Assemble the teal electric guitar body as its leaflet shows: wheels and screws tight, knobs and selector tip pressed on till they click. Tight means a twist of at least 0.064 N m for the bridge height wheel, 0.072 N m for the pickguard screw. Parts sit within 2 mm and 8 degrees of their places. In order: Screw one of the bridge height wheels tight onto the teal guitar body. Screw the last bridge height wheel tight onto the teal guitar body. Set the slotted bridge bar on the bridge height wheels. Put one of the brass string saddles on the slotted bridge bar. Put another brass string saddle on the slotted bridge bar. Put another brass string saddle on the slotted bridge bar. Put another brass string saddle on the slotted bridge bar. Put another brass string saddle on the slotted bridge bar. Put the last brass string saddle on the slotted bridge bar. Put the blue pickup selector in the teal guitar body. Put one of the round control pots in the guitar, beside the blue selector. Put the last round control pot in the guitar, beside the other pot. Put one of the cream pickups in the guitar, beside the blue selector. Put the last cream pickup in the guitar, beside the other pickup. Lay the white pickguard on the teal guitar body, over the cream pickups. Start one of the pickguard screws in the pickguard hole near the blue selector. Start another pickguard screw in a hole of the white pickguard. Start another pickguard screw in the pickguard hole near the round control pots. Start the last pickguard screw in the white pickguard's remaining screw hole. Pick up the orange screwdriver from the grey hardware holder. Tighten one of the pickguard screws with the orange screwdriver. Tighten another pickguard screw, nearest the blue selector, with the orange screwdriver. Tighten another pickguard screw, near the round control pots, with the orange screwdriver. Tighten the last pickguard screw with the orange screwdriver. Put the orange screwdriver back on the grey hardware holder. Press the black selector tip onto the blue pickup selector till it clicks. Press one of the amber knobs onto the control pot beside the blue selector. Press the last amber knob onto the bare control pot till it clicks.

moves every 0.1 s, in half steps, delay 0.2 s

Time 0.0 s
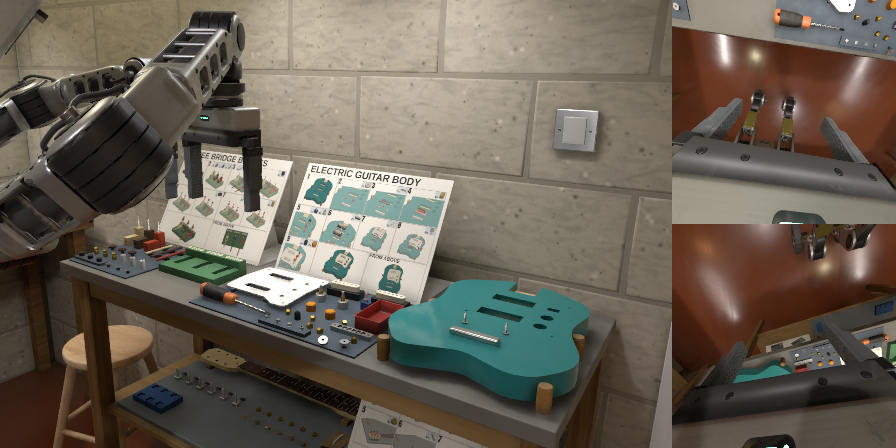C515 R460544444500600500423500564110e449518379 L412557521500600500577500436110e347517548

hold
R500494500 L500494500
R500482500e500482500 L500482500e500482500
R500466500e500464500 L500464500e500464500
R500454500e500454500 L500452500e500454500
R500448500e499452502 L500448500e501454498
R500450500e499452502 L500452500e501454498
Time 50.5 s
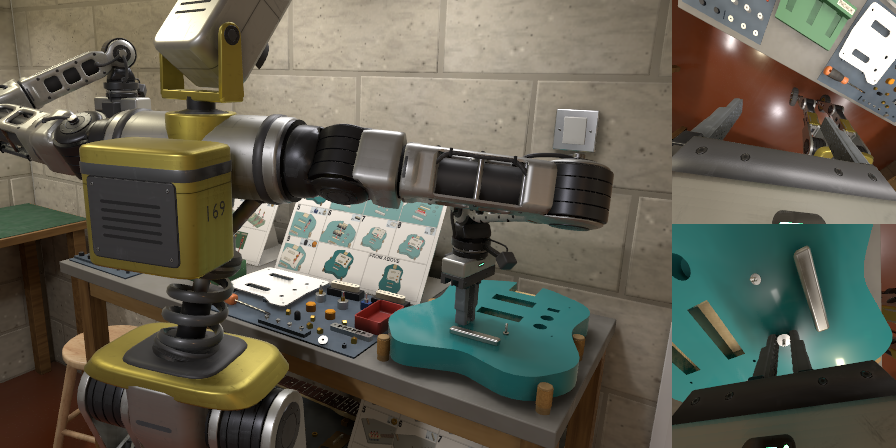C515 R561611499500600500428500431017e575536431 L387547559500600500594500465110e334523522

R500500500500498500514
R500500500500500500509
R500500500500500500500
hold
R500500500500492500500
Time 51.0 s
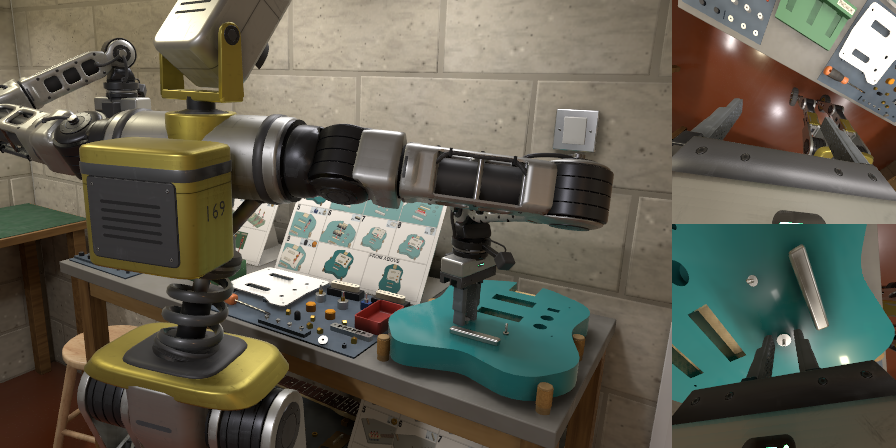C515 R561611499500600500427500432026e575536431 L387547559500600500594500465110e334523522

R500500500500454500500
R500500500500414500500
R500500500500396500500
R500500500500392500500
R500500500500390500500
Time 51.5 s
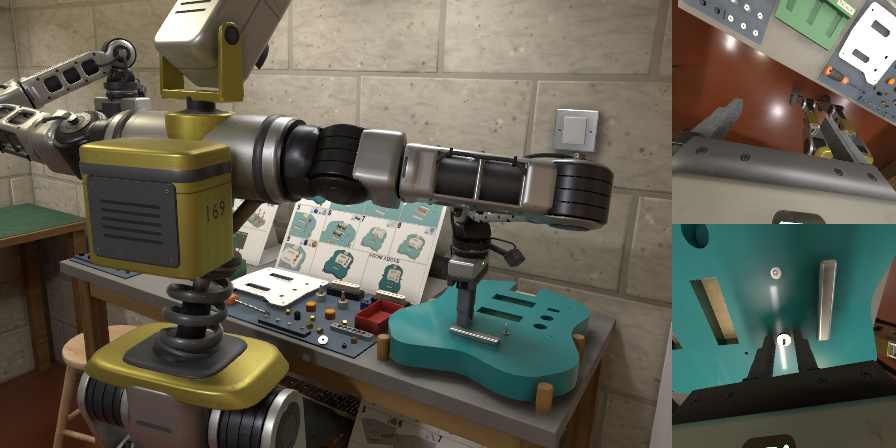C515 R561611499500600500463500407026e575536431 L387547559500600500594500465110e334523522

R500500500500390500500e503494503
R500500500500390500500
R502498501500392500500
R500500500500392500500
R500500500500390500500
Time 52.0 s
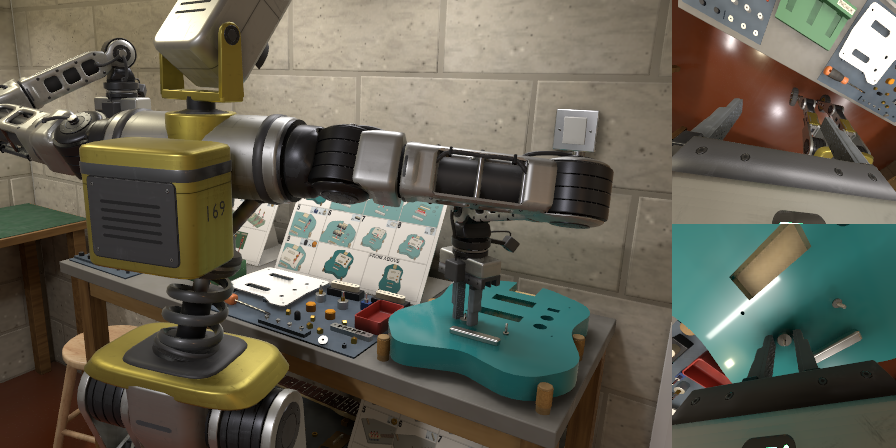C515 R561611499500600500561500421026e576535431 L387547559500600500594500465110e334523522

R498500499500390500500
R500500500500392500500
R500500500500392500500
R500500500500392500500
R500500500500390500500
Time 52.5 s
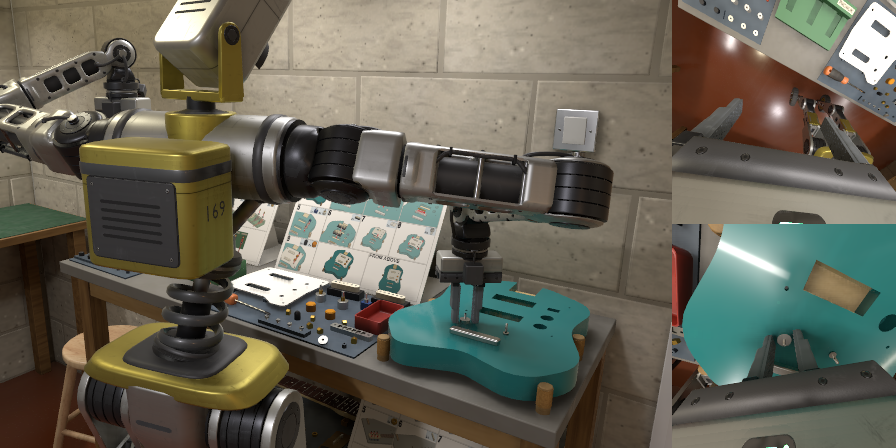C515 R561611499500600500599500511026e575535431 L387547559500600500594500465110e334523522

R500500500499390502500
R500500500499392502500
R500500500500392500500
R500500500500390500500
R500500500500390500500
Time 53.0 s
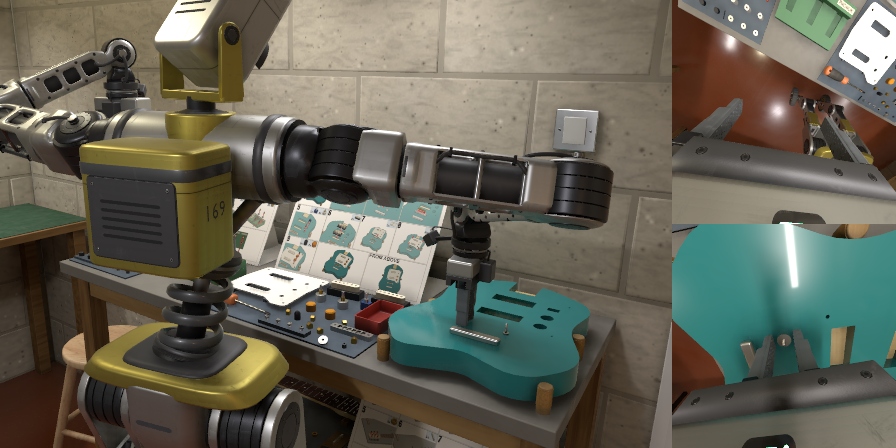C515 R561611499500600500542500591026e575536431 L387547559500600500594500465110e334523522

R500500500500392500500
R500500500500392500500
R500500500500392500500
R500500500500390500500
R500500500500390500500e504494502
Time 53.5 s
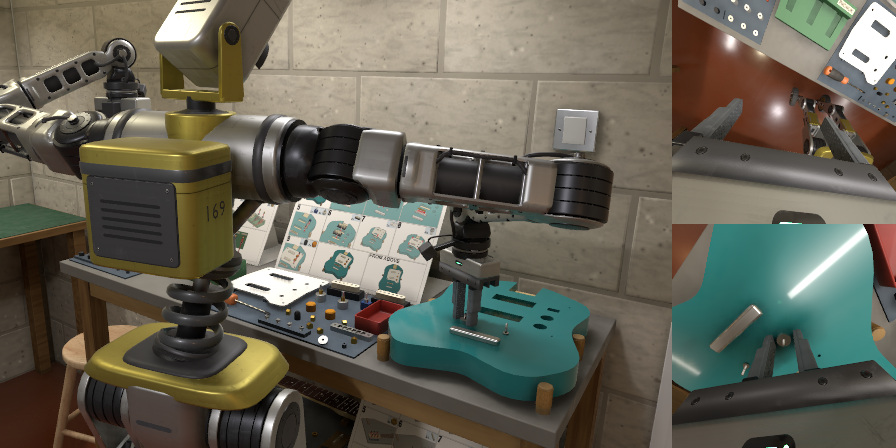C515 R561611499500600500443500583026e575536431 L387547559500600500594500465110e334523522

R500500500500398500500
R502500501500438500500
R501502498497478501500
R500500500
R499500502500500500474
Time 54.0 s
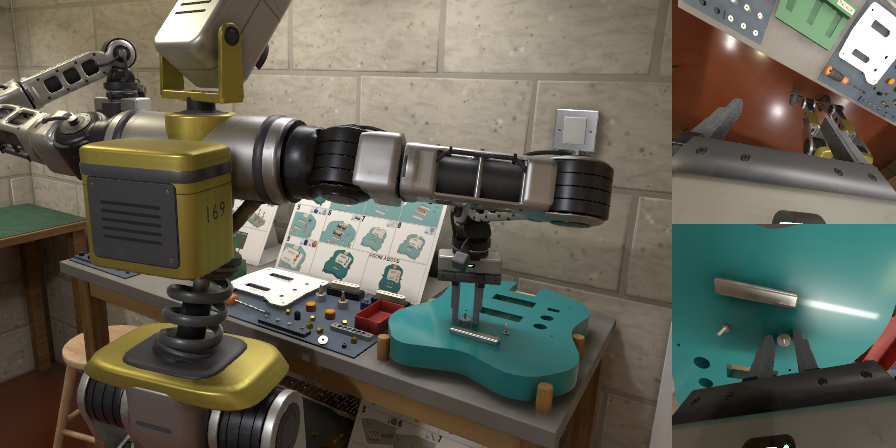C515 R561611499500600500401500517026e575535431 L387547559500600500594500465110e334523522

hold
R498500499
hold
R498500499500508500500
R500500500500544500500
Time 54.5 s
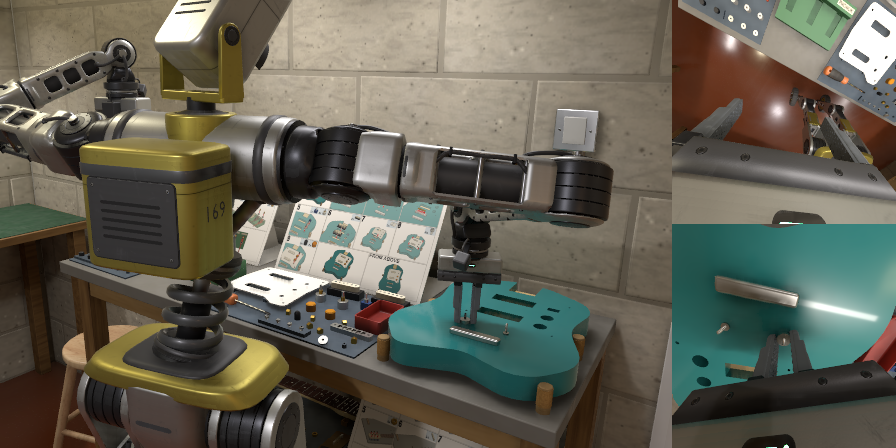C515 R561611499500600500401500517018e576535432 L387547559500600500594500465110e334523522

R500500500500580500500
R498500499500596500500
R498500499500600500500
R498500499500602500500
R498500499500602500500
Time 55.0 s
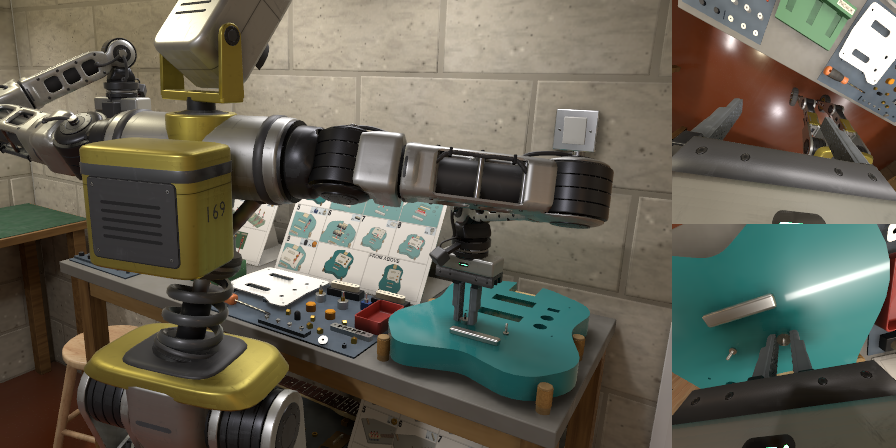C515 R561611499500600500428500569018e576535431 L387547559500600500594500465110e334523522

R498500499500600500500
R498500499500600500500
R498500499500600500500
R498500499500600500500
R497500501500602500500
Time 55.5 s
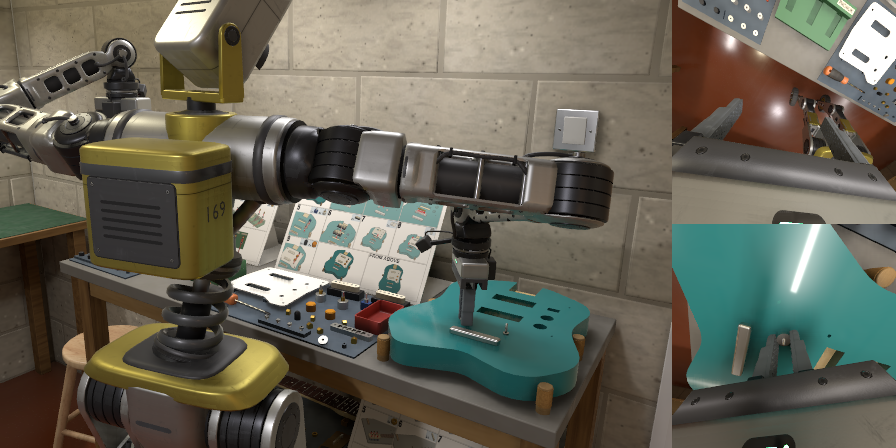C515 R561611499500600500515500599018e575536431 L387547559500600500594500465110e334523522

R497500501500602500500
R499500502502600501500
R499500502502600501500
R499500502500600500500
R499500502500600500500
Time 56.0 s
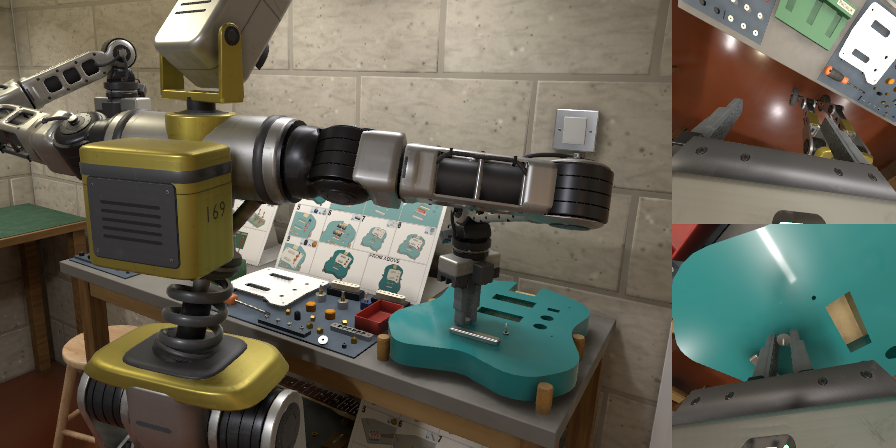C515 R561611499500600500589500545018e575536431 L387547559500600500594500465110e334523522

R499500502500602500500e503494503
R499500502500602500500
R499500502500602500500
R499500502501602498500
R500500500500602500500
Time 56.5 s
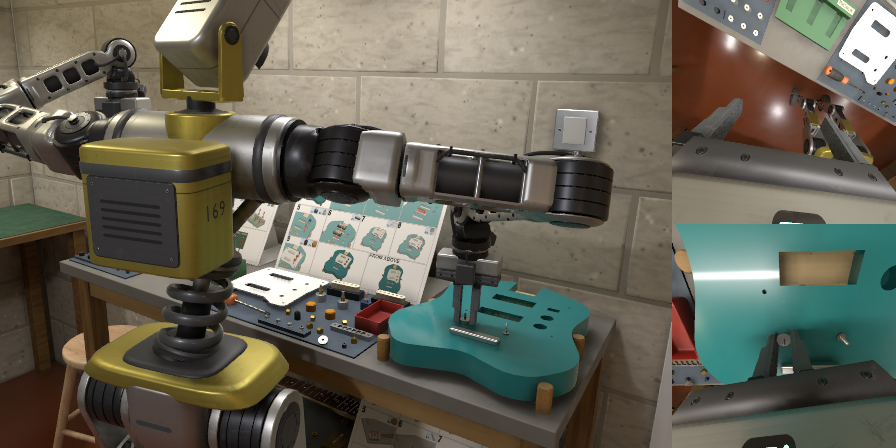C515 R561611499500600500588500453018e576535431 L387547559500600500594500465110e334523522

R500500500500594500500
R500500500500558500500
R500500500500522500500
hold
hold
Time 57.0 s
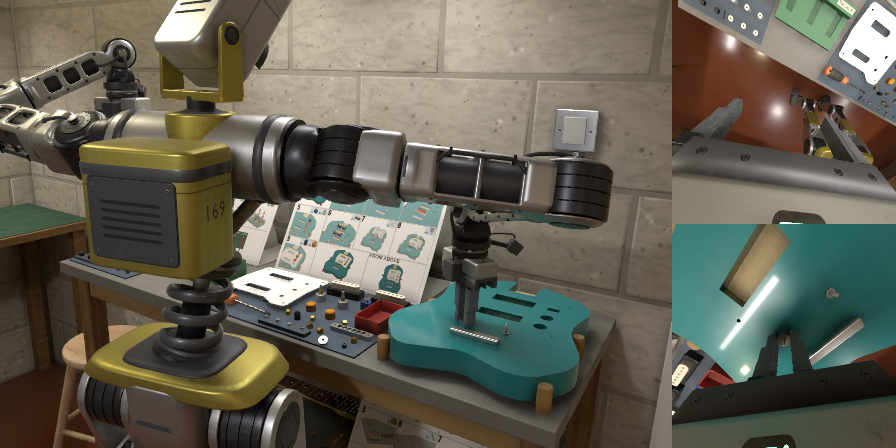C515 R561611499500600500534500406018e575536431 L387547559500600500594500465110e334523522

R500500500500500500514
R500500500500500500509
hold
hold
R500496500
R500474500
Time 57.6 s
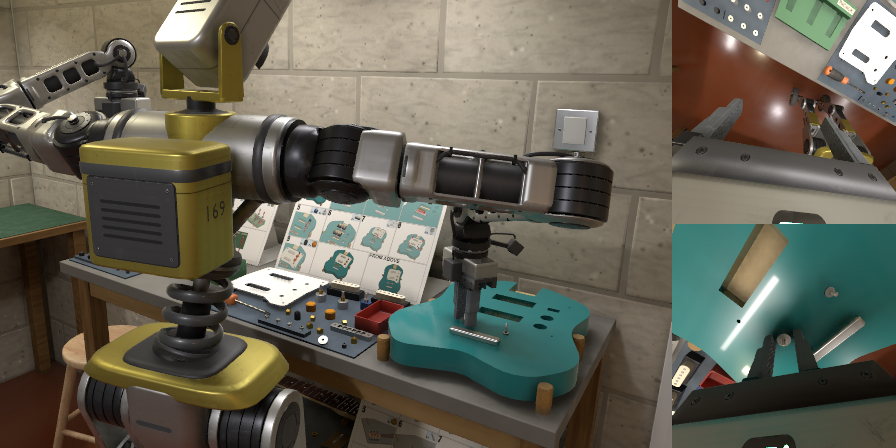C515 R561611499500600500534500406027e575536431 L387547559500600500594500465110e334523522

R496452500500496500500
R485456500500474500500
R473472501500448500500
R464488501500428500500
R458496501500420500500
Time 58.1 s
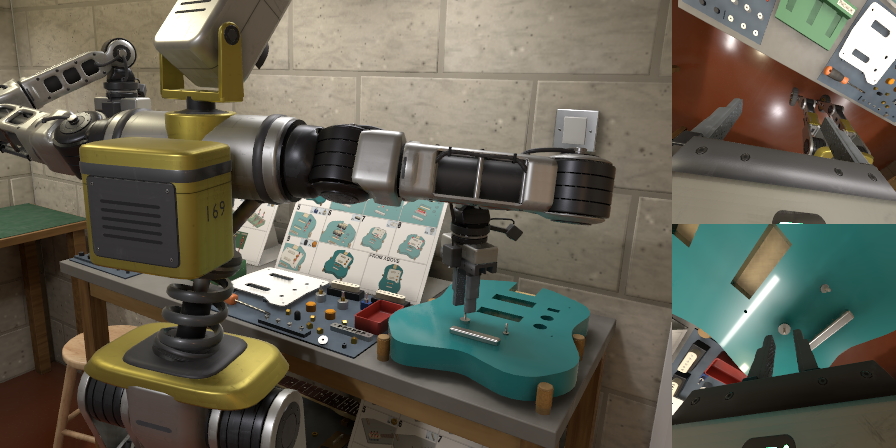C515 R559603499500600500541500409027e575534430 L387547559500600500594500465110e334523522

R456500500500416500500
R453500501500416500500
R453500501500416500500
R455500502500416500500e504504524
R455500502499416502500
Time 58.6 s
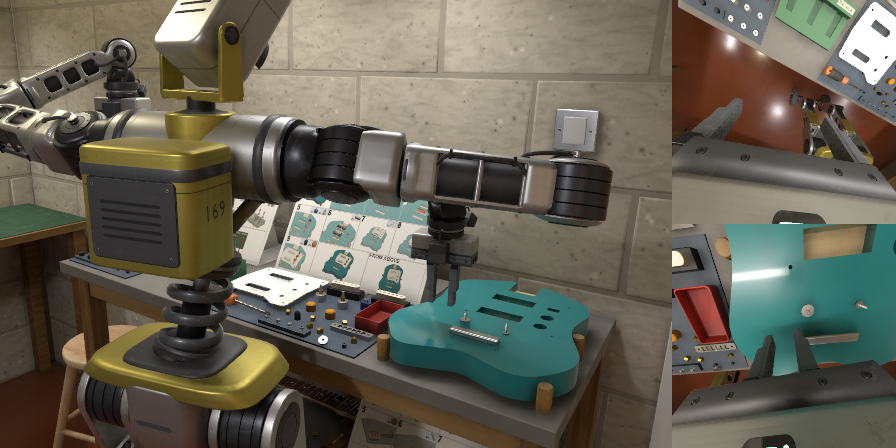C515 R548602499500600500592500461027e576536433 L387547559500600500594500465110e334523522

R455500502500416500500
R454502499500416500500
R456500500500416500500
R455500502499416502500
R455500502499416502500
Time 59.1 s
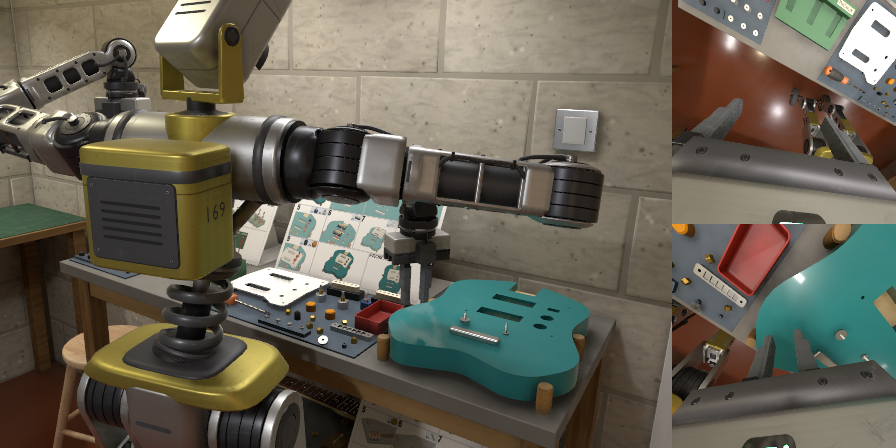C515 R535602499500600500592499540027e577538441 L387547559500600500594500465110e334523522

R455500502500416500500
R455500502500416500500
R454500503500416500500e496508547
R455500506500416500500
R456500509500416500500
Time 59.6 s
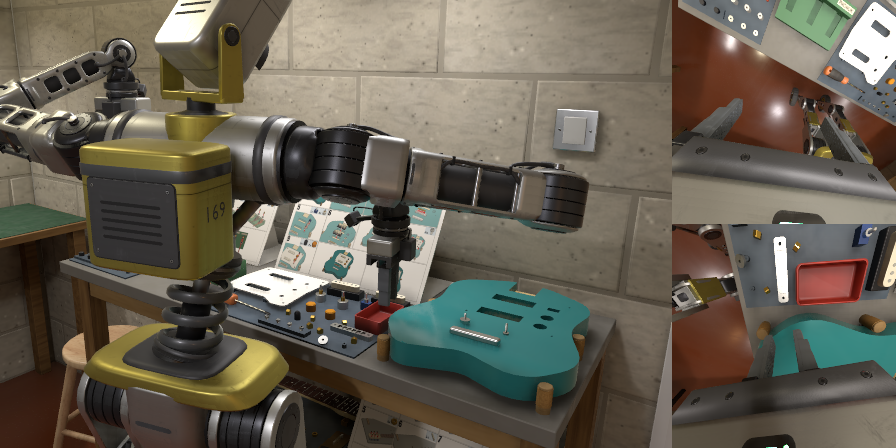C515 R523602500500600500535500594027e576543451 L387547559500600500594500465110e334523522

R456500509500416500500
R456500509500416500500
R455500506500416500500
R454500503500418500500
R453500503500418500500
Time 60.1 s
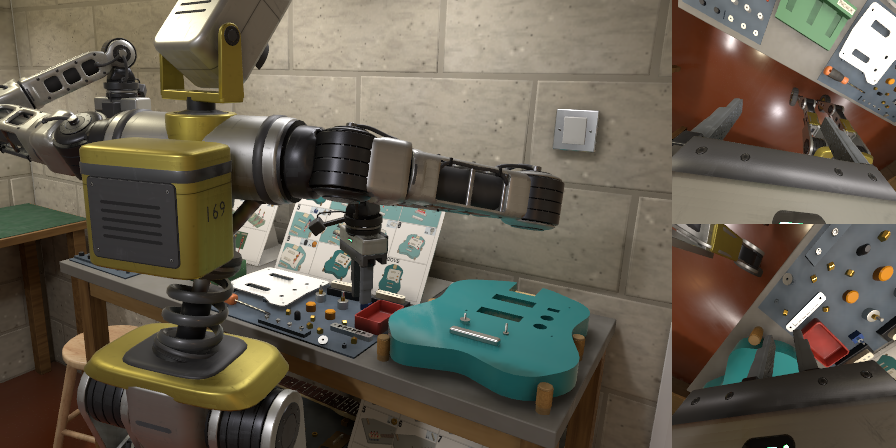C515 R511602502500600500457500590027e573546466 L387547559500600500594500465110e334523522

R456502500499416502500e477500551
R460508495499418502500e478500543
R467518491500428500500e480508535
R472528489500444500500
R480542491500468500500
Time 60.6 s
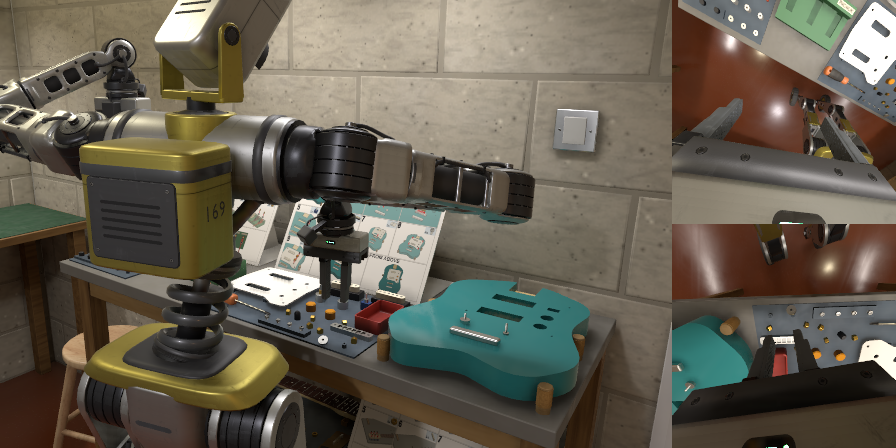C515 R499603502500600500406500533027e568547480 L387547559500600500594500465110e334523522

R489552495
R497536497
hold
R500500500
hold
